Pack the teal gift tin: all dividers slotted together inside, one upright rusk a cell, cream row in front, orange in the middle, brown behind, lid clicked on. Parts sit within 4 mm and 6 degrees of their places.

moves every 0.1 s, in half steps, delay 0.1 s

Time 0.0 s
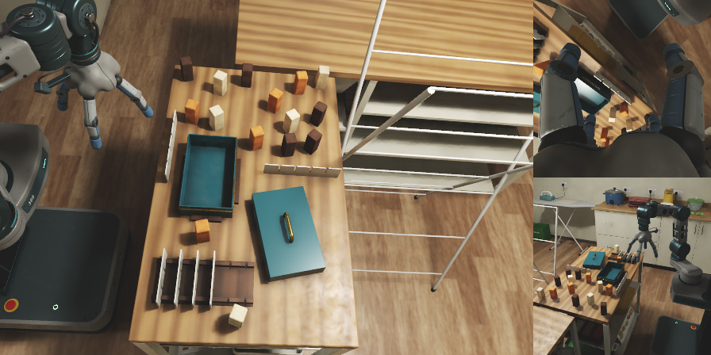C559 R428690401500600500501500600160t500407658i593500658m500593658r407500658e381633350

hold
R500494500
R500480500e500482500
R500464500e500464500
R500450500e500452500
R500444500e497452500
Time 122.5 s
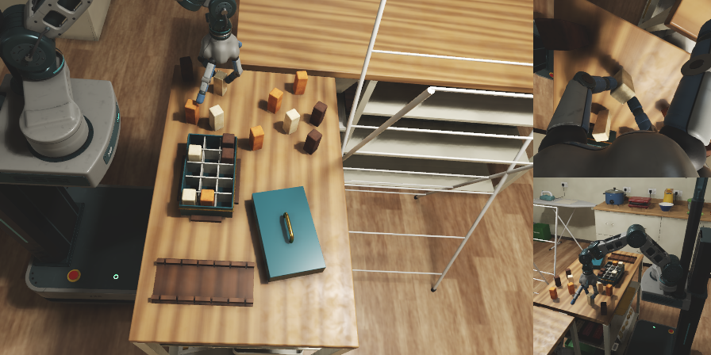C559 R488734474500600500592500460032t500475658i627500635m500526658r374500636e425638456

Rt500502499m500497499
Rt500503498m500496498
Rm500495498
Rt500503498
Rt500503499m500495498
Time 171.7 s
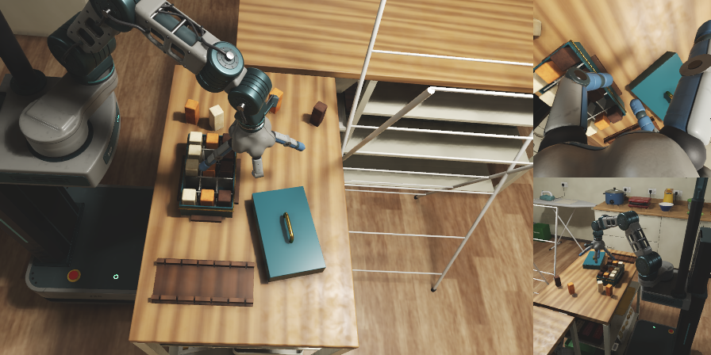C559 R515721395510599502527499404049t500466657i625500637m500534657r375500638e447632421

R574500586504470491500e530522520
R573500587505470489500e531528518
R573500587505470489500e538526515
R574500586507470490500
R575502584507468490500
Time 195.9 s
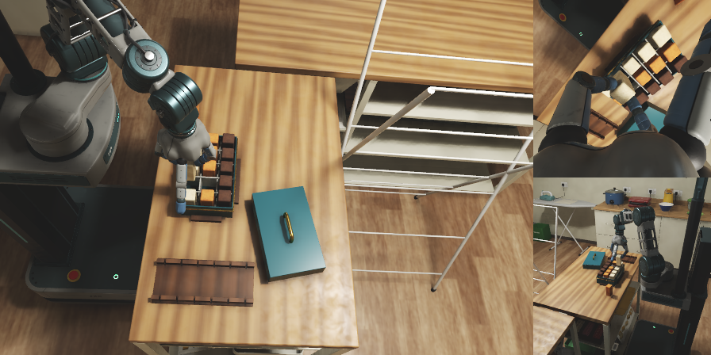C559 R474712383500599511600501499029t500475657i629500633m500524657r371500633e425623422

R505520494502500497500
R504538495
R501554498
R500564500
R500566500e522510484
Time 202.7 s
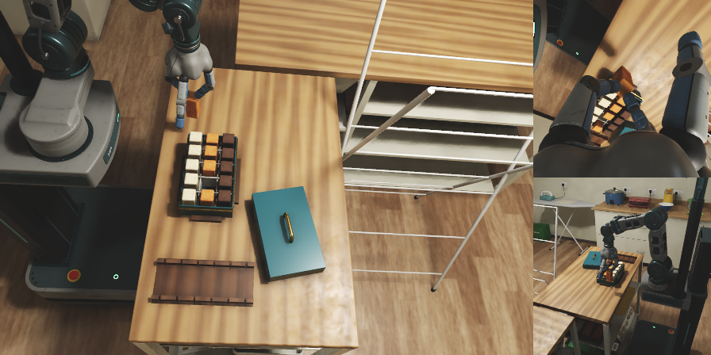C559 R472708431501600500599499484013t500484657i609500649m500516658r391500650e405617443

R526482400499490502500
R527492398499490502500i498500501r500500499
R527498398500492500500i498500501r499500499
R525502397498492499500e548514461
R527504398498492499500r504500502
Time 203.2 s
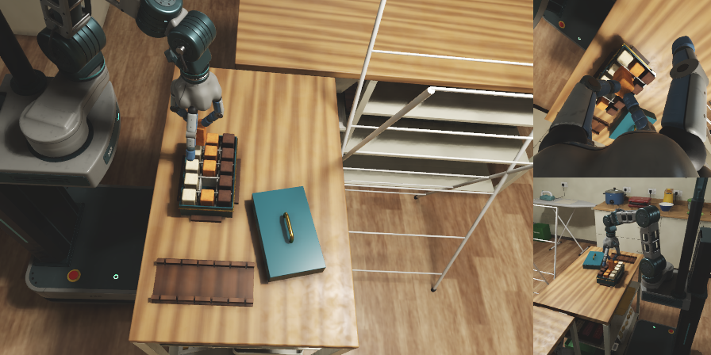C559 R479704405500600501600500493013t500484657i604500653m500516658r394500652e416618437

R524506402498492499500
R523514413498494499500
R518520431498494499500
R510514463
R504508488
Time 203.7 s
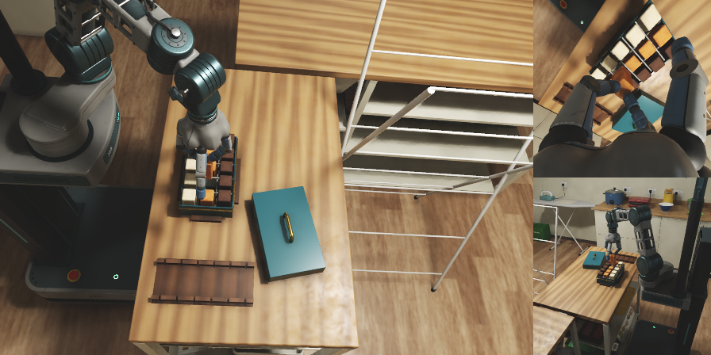C559 R485707383500600501600500499013t500484657i603500653m500516658r398500653e429622426

hold
hold
hold
R502508497
R505518494499500502500
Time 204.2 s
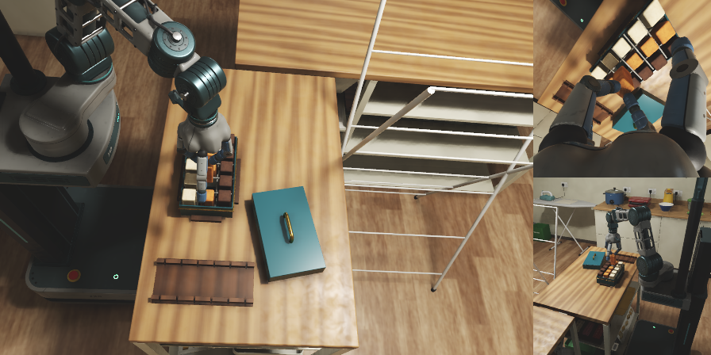C559 R485708383501600500600499499013t500484657i603500653m500516658r398500653e430622425

R505536496
R503552500
R499566502
R498568499
R500560500
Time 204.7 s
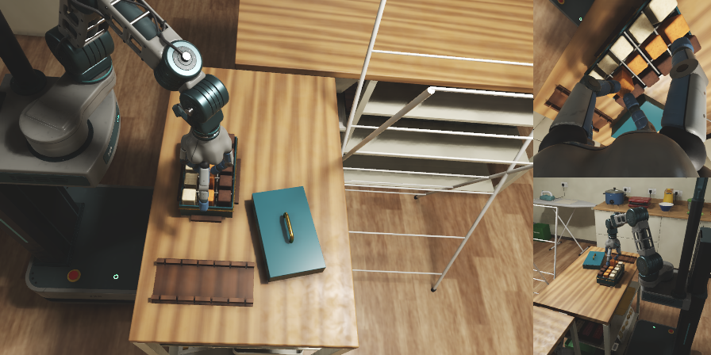C559 R485721382499600500600501499013t500484657i603500653m500516658r398500654e433624423

R500548500
R500530500
R500514500
R500504500
hold
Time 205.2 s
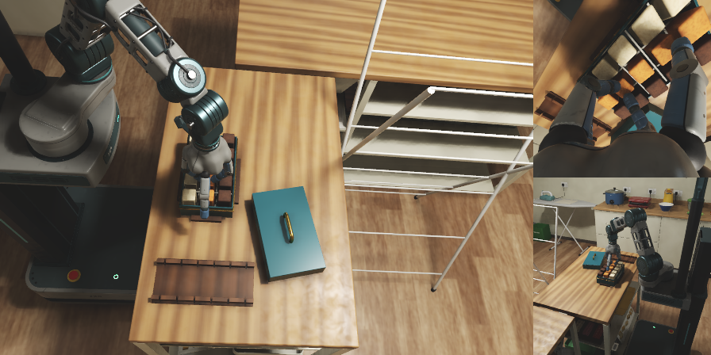C559 R486729382500600500600500499013t500483657i603500653m500516658r398500654e437627420

hold
Rt500505498i501500499m500493497r498500499
Rt500501499i510500494m500498498r489500494
Rt500497500i517500489m500503500r483500489
Rt500496500i517500488m500505500r481500486
Rt500495501i513500489m500506501r487500489
Rt500495501m500506501r493500494
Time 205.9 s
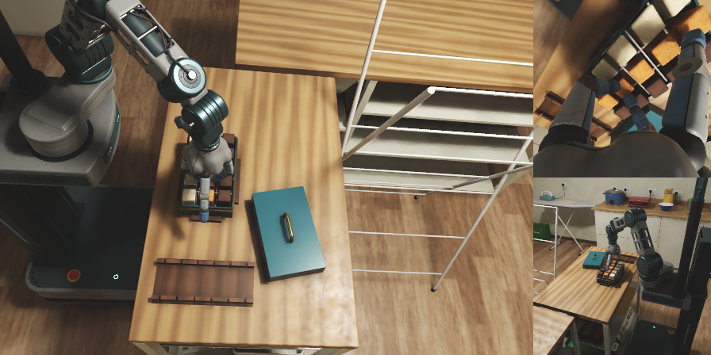C559 R486729382500600500600500499015t500482657i616500645m500517657r383500645e437627420

Rr497500497
Rt500497501i502500498m500501500
R500486500m500499500
R504458498500498500500
R521438488500496500500t500501500e494498505
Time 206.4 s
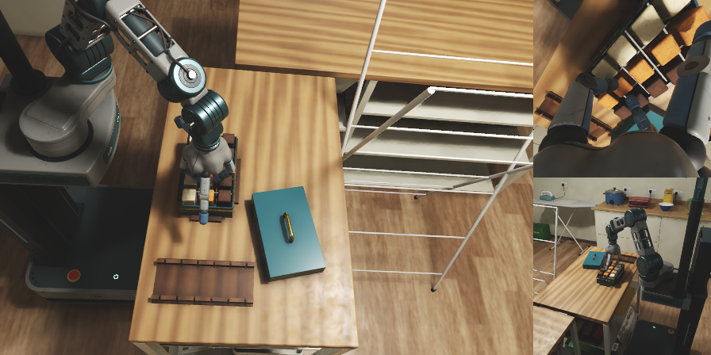C559 R486729382500600500600500499025t500478658i624500638m500522658r376500638e436627420

R548434475500492500500e521504491
R573448461500490500500e548516475
R591466453500490500500
R595482451503490500500
R598492447501490498500
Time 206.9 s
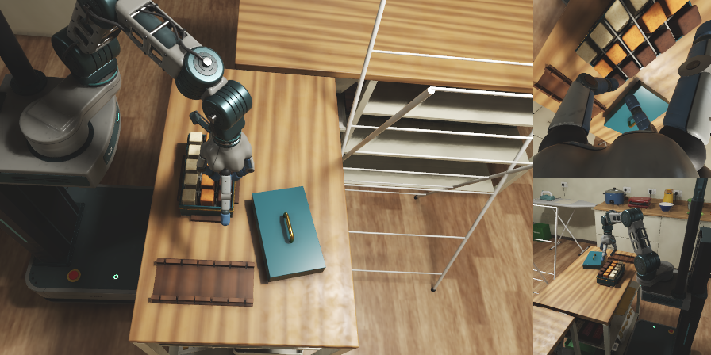C559 R499715375500600499600500506023t500479658i624500638m500521658r376500638e444629417

R599500446500490500500
R599506448500488500500
R597516452501488498500
R592530451500490497500
R578544458500492497500
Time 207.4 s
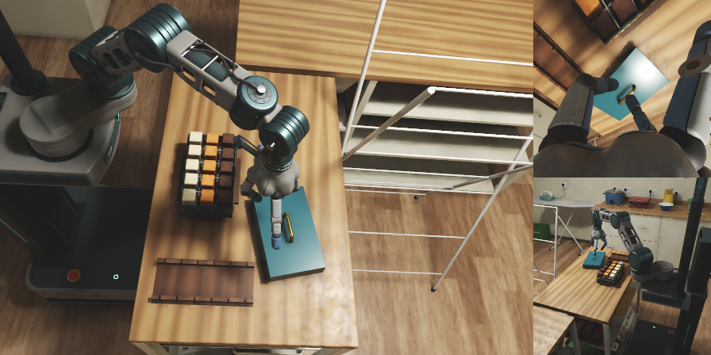C559 R525715362499600500599501516023t500479658i624500638m500521658r376500638e466640402

R556558471500492497500e546552464
R531552485500494497500
R511530495
R503510500
hold
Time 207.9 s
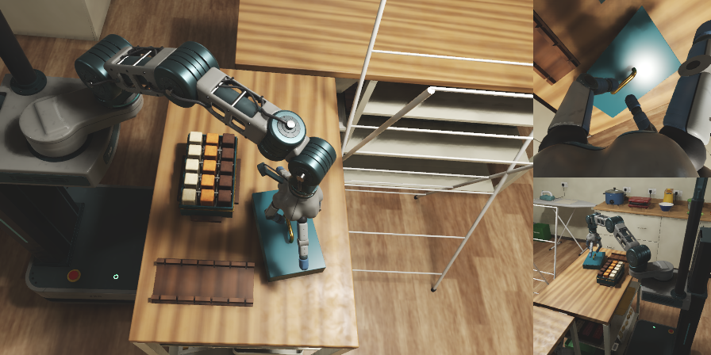C559 R537726356499600500598501521023t500479658i624500638m500521658r376500638e477650394

hold
R503524500t500496500m500504500
R507544497
R507550497t500497500
R504538498
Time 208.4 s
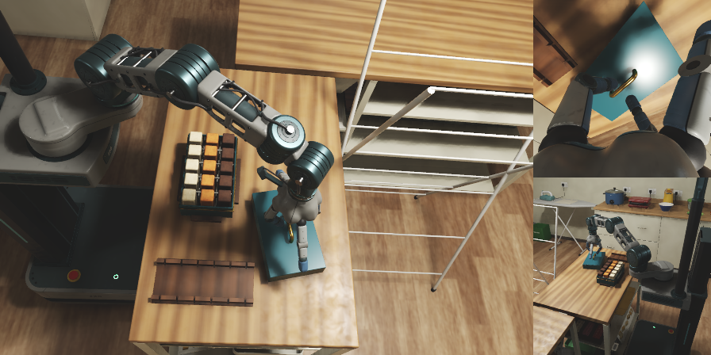C559 R538731355500600500598500521028t500476658i624500638m500523658r376500638e478652393

R498522499
R498510499
R500504500
hold
hold
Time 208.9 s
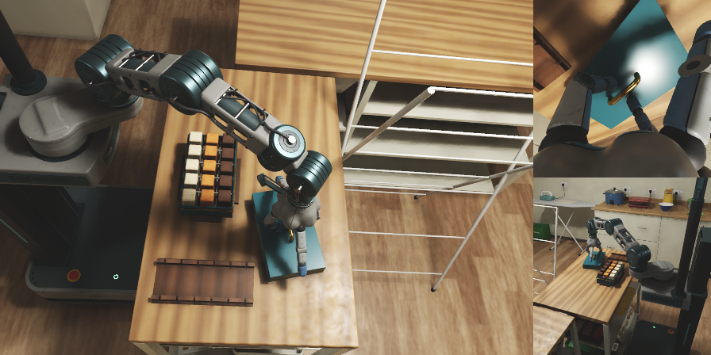C559 R538736355500600500598500521031t500475658i624500638m500525658r376500638e479654392

hold
Rt500509501i503500497m500494500r496500496
hold
Rt500510500r496500496
Rt500507499m500494500r497500497
Rm500494500
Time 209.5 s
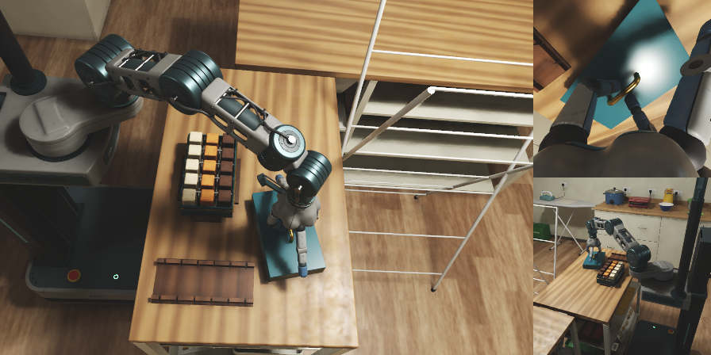C559 R538737355500600500598500521016t500485658i627500635m500519658r373500635e479654393

Rm500494500
Rt500502499m500494500
Rt500503498m500495499
Rt500504498
Rt500505498m500494499
Rm500493498
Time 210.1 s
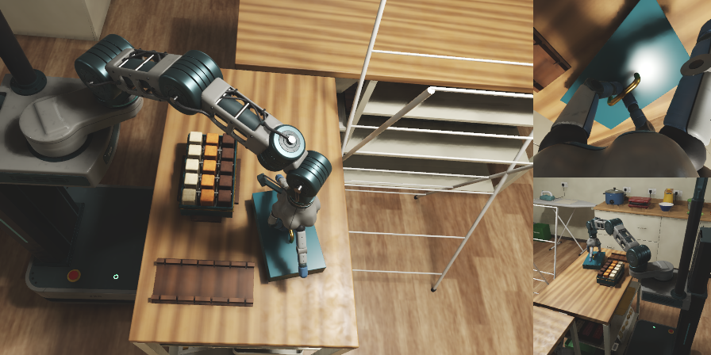C559 R538737355500600500598500521005t500488657i627500635m500512658r371500633e479654393

hold
Rm500490496
R499484502m500489495
R499458502500502500500m500488494
R490432507500504500500
R477414515500508500500e471462523
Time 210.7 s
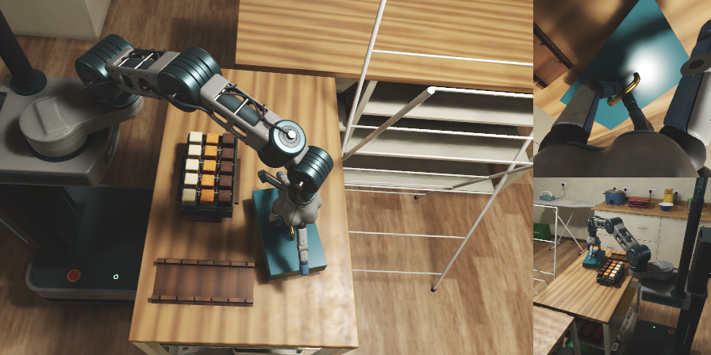C559 R538731355500600500598500520003t500488658i627500635m500511659r371500633e478653393

R459414529499508502500
R444426543499508502500
R430444553500508503500
R420462558500510503500
R415476562500510503500
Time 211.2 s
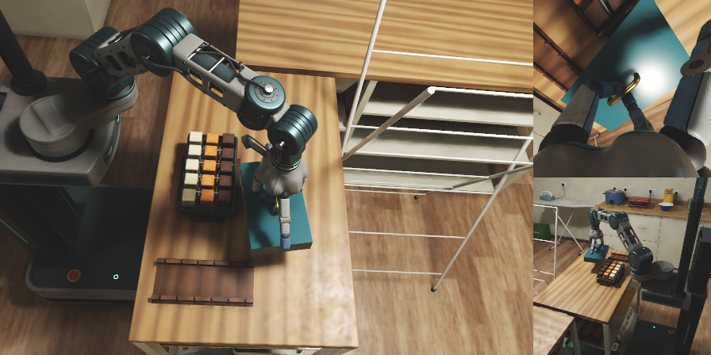C559 R525713365500600499599500513003t500488658i627500635m500510659r371500633e466640403

R413488565499508504500
R413494565499508504500
R414498564499508504500
R414500564500510503500
R413500563500510503500
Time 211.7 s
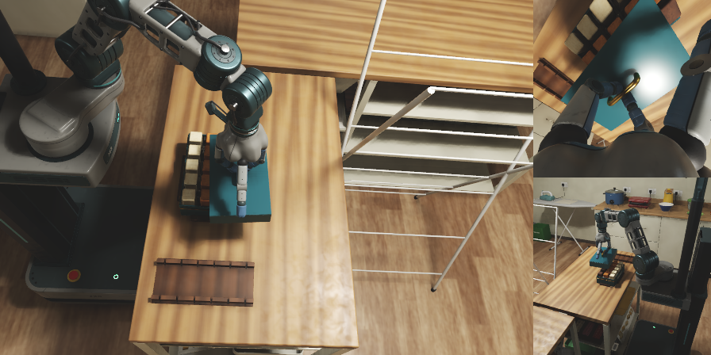C559 R503711382499600499600501505003t500488658i627500635m500510658r371500633e446629419

R418500559500508503500
R430502553500506503500
R451504536500504503500
R477506518
hold
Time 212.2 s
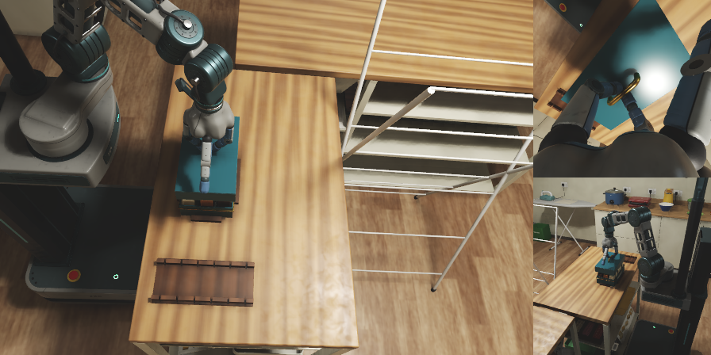C559 R485711394498600499600502499003t500488658i627500635m500510658r371500633e429622429

hold
hold
hold
R504506495498500503500
R508514496498498506500e516516495
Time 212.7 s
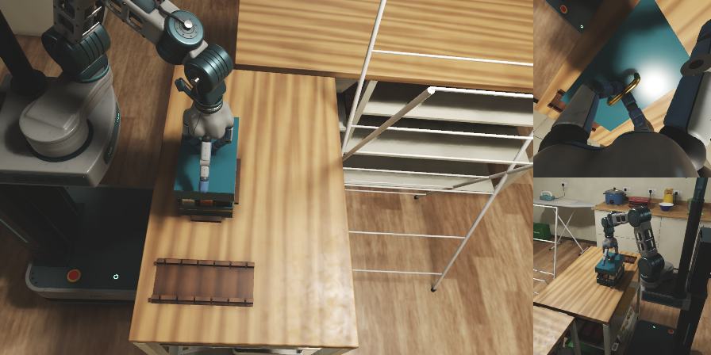C559 R485712394497600499600503499003t500488658i627500635m500510658r371500633e429622430

R512526501497498508500
R511530505495500506500
R508526506496500505500
R505518504
R500514500
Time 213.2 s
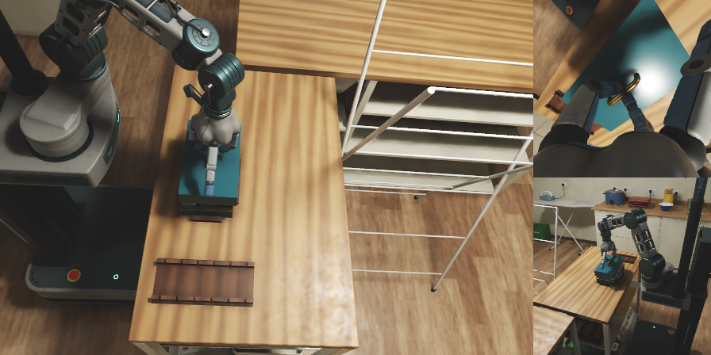C559 R488719395491600496600509500003t500488658i627500635m500510658r371500633e434626429

R498514499
R494510495
R491504491
R490500490500500497500
R492502494501500496500
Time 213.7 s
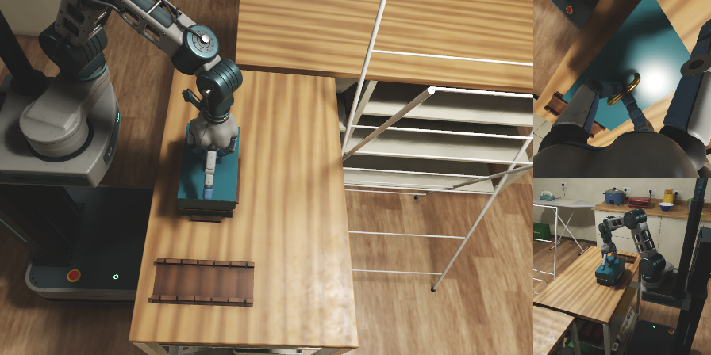C559 R486721394492600496600508500003t500488658i627500635m500510658r371500633e435626428

R494504495504500495500
R494508495505500494500
R497508498505500494500
R499506502
R502506504501500498500
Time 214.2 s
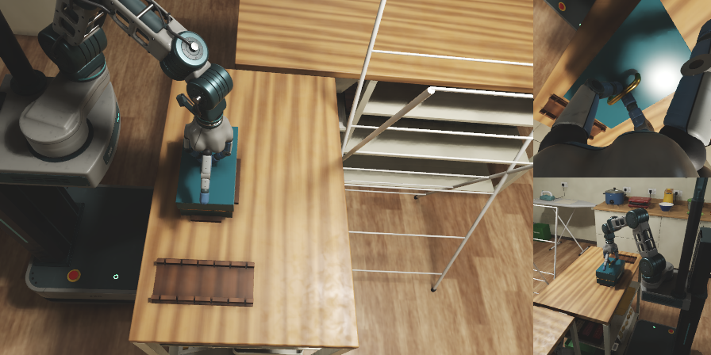C559 R485723393497600499600503500003t500488658i627500635m500510658r371500633e432625427

R503506502
R502502501
hold
hold
R500500500501502496500t500500499m500500499
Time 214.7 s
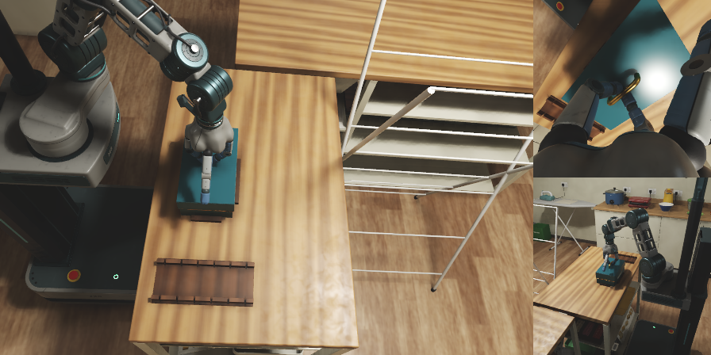C559 R486724393497600499600503500003t500488658i627500635m500510658r371500633e432626427

R500500500500502493500t500501500m500501500
R500506500502502494500t500498500m500502500
R500514500t500496500m500503500
R501520498500500500500t500489499i499500501m500510499r501500501
R500522500i498500502m500512499r503500503
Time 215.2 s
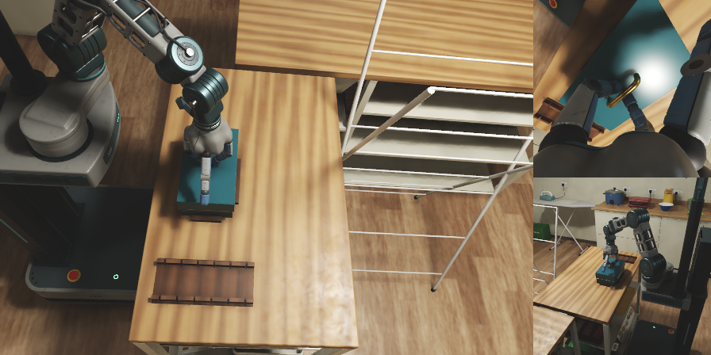C559 R486726393501600500600499499009t500485658i627500635m500512658r371500633e431625426

R498524499m500512500r504500504
R498526499t500491503i498500502m500514502
Rt500490505m500514504
R500516500t500488506m500515505
R500502500t500493504i498500501m500505503r502500502
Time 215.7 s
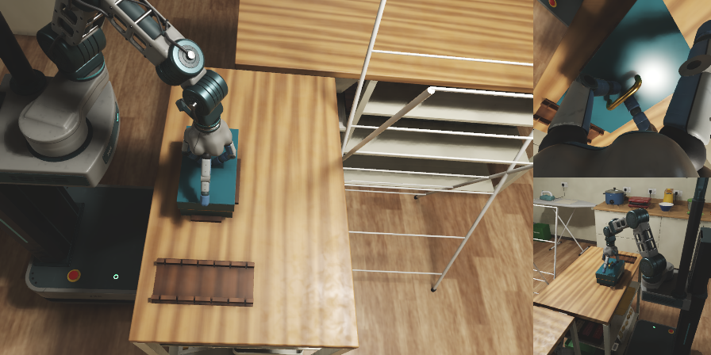C559 R486728393501600500600499499014t500484653i625500637m500517654r375500637e432626426

R500488500t500499501i495500504m500495499r506500505
R498480499t500506497i493500506m500484493r506500506
R498478499t500510495i493500505m500482492r507500506
Rt500495503i503500497m500508504r497500497
Rt500491504m500513506
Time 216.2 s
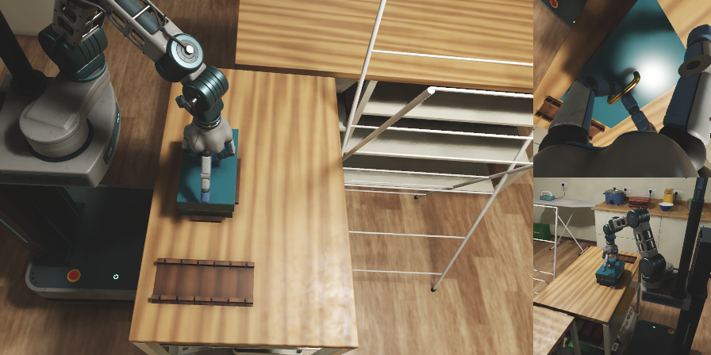C559 R486724393501600500600499499006t500486653i618500643m500511652r381500643e431625427

Rt500489505m500516507
Rt500496502i503500498m500507503
Rt500499500m500501500
Rt500510500i503500498m500494500r497500497
hold
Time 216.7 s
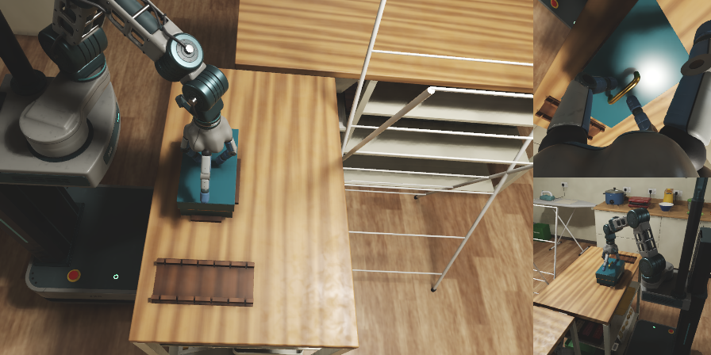C559 R486724393501600500600499499029t500476658i624500638m500524658r376500638e431625427

Rt500510500m500494501r498500498
Rt500506499i502500498m500494500
Ri502500497m500494500
Rt500504499m500493500
Rt500505498i502500498m500493499
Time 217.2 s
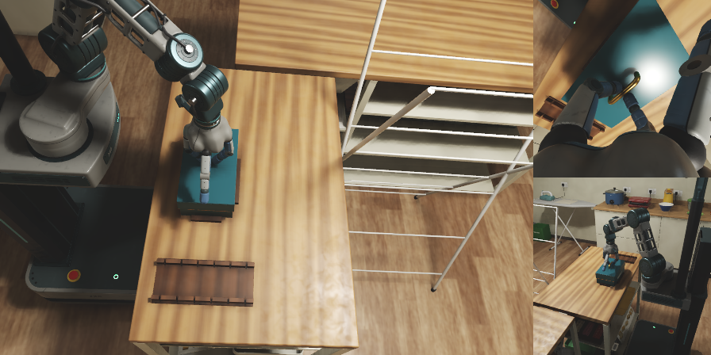C559 R486724393501600500600499499009t500487658i628500635m500515659r374500636e431625427

Rt500506498m500495499
Rt500507497m500494497
Rm500491496
Rt500507495m500489494
Rm500487493
Rt500508495m500487493
Rt500508495m500487493
hold
R500496500
hold
R501496498
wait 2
R500492500
R500488500
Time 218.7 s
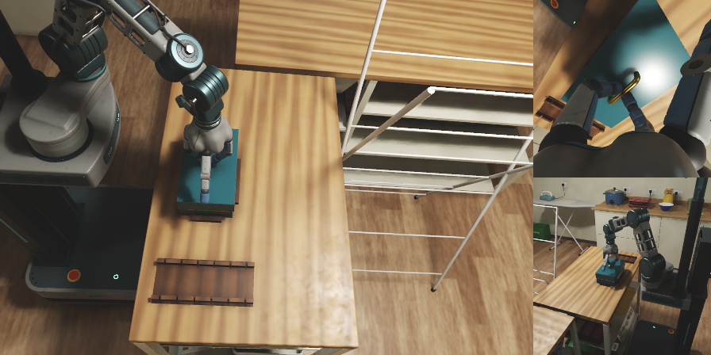C559 R486724393501600500600499499005t500487657i629500633m500511658r374500636e431625427

R500488500
hold
hold
hold
hold
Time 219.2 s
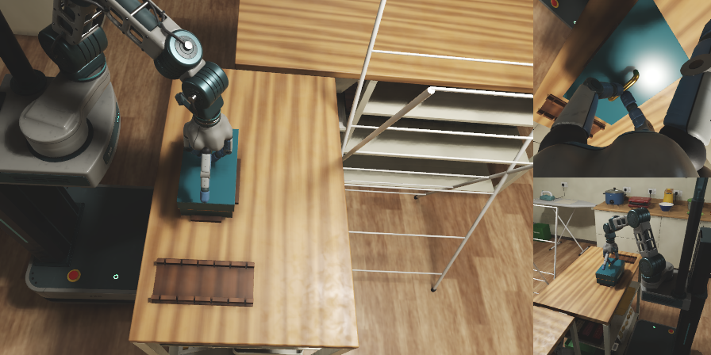C559 R486722393501600499600499499000t500490655i629500633m500508657r374500636e430624427

R500502500t500499501m500501500
R500498500t500499500m500501500
R500474500t500497500m500503500
R497446500t500496500m500505500
R490418500t500486501i498500502m500515501r501500501
R480404503t500479502i497500503m500525501
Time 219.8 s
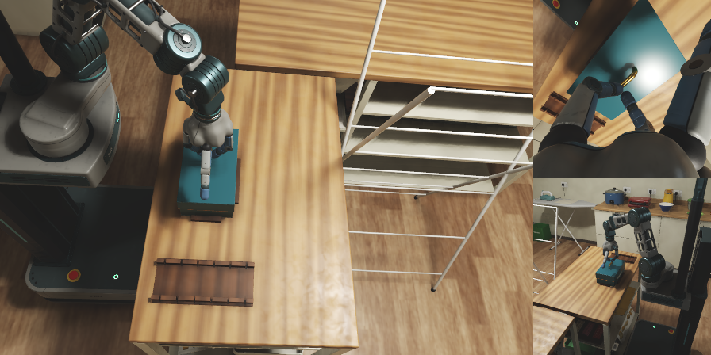C559 R486716393501600499600499499003t500488655i629500633m500510656r374500636e429623428

R465404504t500480502i496500504m500522501r502500502
R451414506
R449430505
R458448504t500498500
R476472502i499500501m500501500
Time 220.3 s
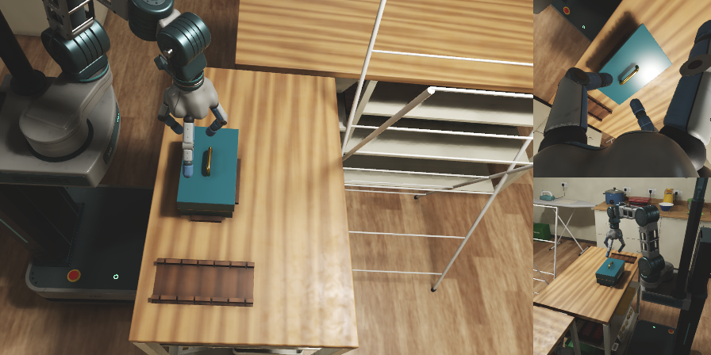C559 R477693394502600499600498499050t500465658i625500637m500535658r376500637e417618435

R490492500
R498500499
hold
hold
hold
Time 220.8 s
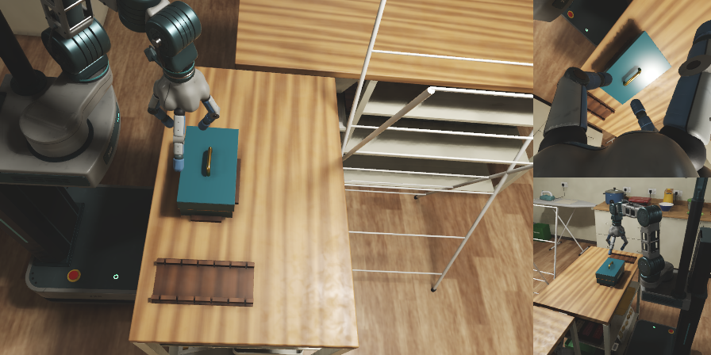C559 R473690395501600500600499499052t500464657i624500638m500535658r376500638e414617436

hold
hold
hold
hold
hold
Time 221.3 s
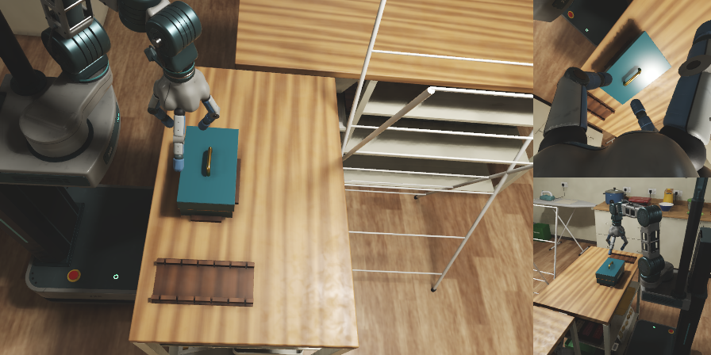C559 R473690395501600500600499499052t500464657i624500638m500535658r376500638e414617436

done
